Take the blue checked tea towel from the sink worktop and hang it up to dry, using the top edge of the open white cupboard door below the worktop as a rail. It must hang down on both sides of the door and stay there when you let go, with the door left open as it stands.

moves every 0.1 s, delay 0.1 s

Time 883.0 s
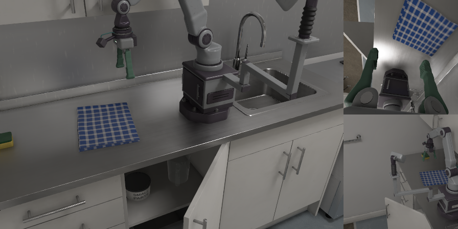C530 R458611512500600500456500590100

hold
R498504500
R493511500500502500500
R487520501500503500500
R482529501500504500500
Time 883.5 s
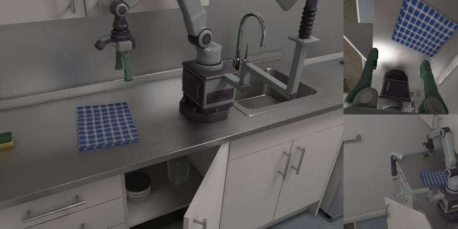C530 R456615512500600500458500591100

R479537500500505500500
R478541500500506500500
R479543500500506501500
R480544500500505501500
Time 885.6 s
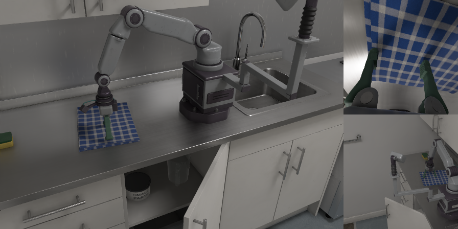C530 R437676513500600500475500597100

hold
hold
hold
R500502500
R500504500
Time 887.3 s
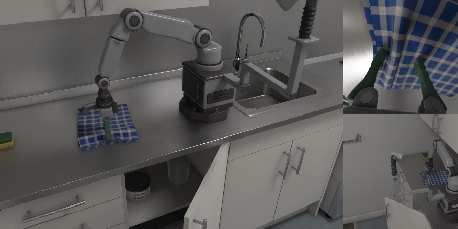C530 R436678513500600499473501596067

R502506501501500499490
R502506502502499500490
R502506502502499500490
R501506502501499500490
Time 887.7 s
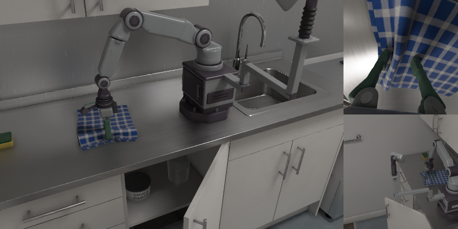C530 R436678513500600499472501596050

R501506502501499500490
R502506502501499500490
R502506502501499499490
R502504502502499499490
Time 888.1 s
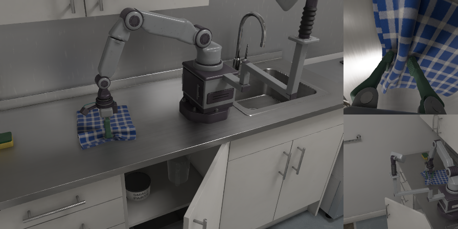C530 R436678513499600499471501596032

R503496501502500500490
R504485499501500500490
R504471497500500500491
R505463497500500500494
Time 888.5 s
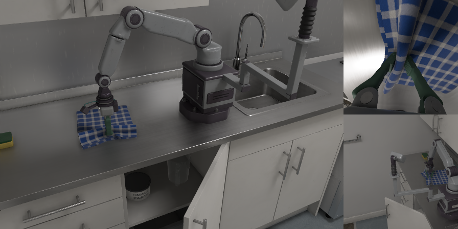C530 R437675513500600500470500596013

R505467497500500500495
R503477498
R501488499
hold
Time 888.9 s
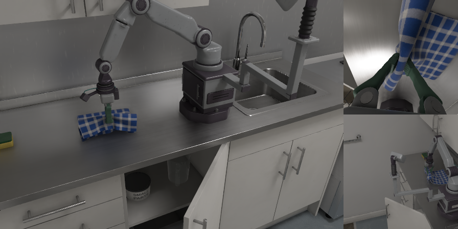C530 R439661512500600500471500596006

hold
hold
R500500500
hold
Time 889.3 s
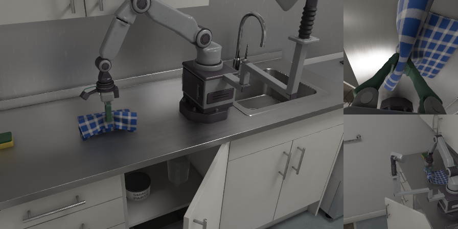C530 R439661512500600500470500596006

hold
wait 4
R504493497500497500500
R509483494500495500500
R514472490501492500500
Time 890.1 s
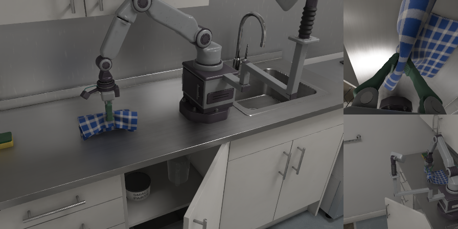C530 R440658511500600500468500595006

R518464487501489500500
R521459485500488500500
R524458483500487499500
R528461481500486499500
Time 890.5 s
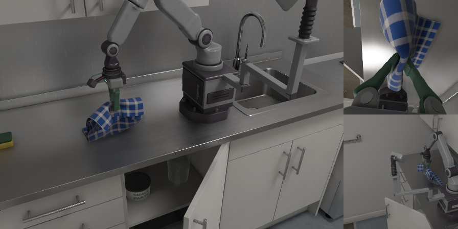C530 R449642505499600500453500588005

R531465478500485499500
R535471475500485499500
R538478473500485499500
R540485472500485499500
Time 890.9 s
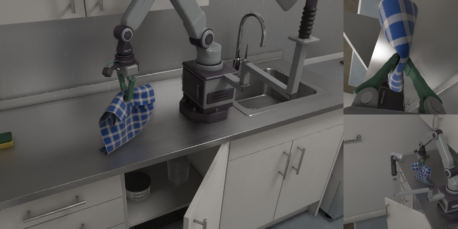C530 R463628495500600500434499575005

R541491470500486499500
R542496469500486500500
R542500469499487500500
R542503470499487499500
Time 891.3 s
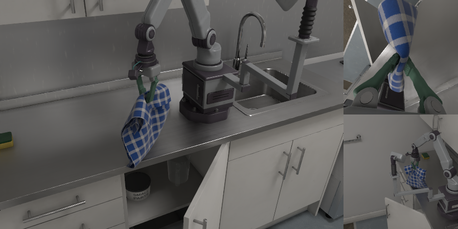C530 R481624482499600501419499559005

R543505470500488499500
R542512472500490499500
R539520474499492499500
R536529478499495499500
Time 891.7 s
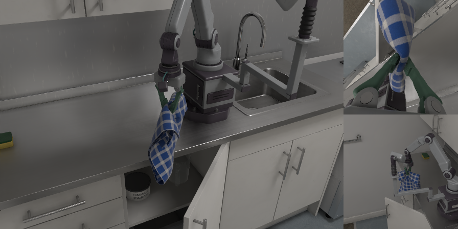C530 R500628469500600501411499545005

R533536482499497500500
R531538484499499499500
R530537485499500498500
R530533485498500497500
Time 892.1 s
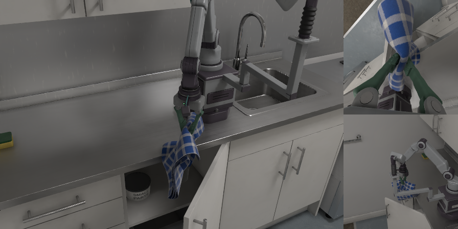C530 R515644462501600501409500542005

R531530485497500496500
R530528486497500495500
R528527487497500495500
R522528489498500496500
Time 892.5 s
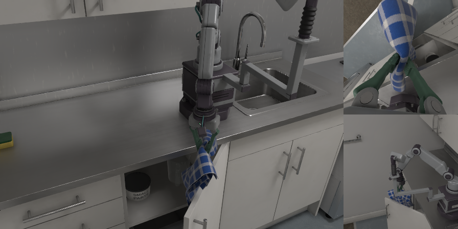C530 R528657456506600498409507541005

R516530492498500496500
R512529494498500496500
R509528495498500497500
R510526495
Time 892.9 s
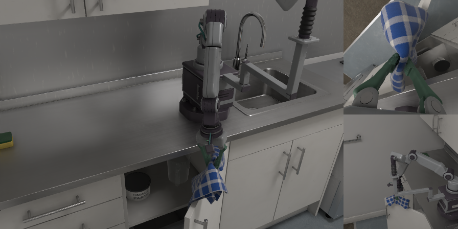C530 R535670452512599495410513542005

R511523495499500498500
R510519495
R508515496499500499500
R505508497
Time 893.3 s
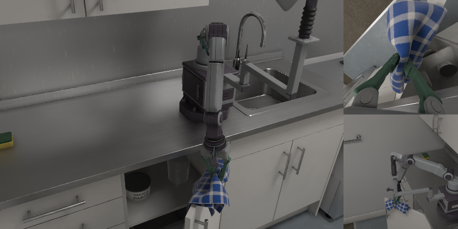C530 R539680450514599494410515542005

hold
hold
hold
R500500500500500499529
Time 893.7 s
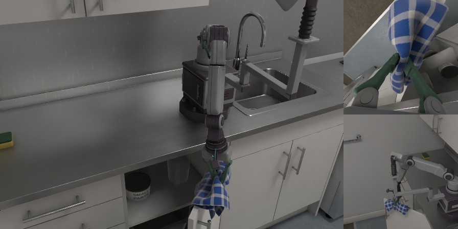C530 R540681450514599494410515542005

hold
R500500500500500500500
hold
R500500500500500500506
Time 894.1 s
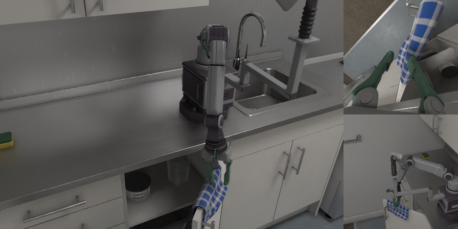C530 R540681450514599494410516541034

R500495500
R501486500500500500516
R501474500
R501463500500500501525
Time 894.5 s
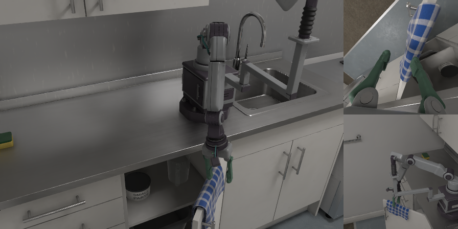C530 R540677450514599493410516542056

R499456501
R497452502501500501526
R495452502
R495454503501500501514
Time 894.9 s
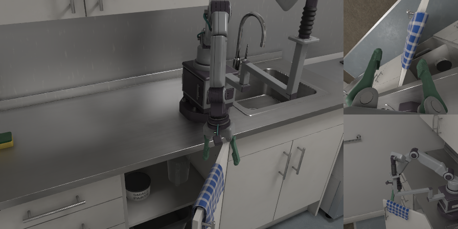C530 R540657450513599494410515541092

R496462503501500501500
R497474502501500501500
R498486501
R499495500
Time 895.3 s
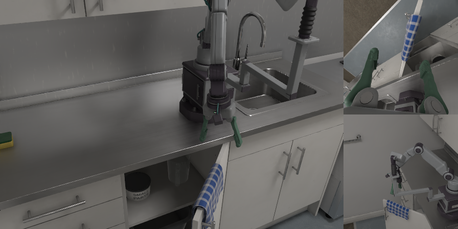C530 R538642451512599494410513542100

hold
R500500500
hold
hold
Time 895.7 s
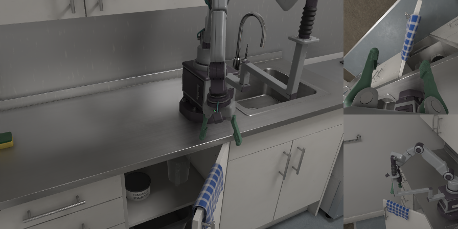C530 R538642451512599495410513542100

hold
hold
hold
hold
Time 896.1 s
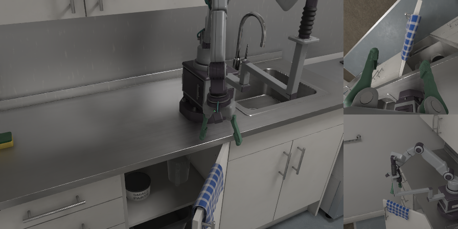C530 R538642451512599495410513542100

done
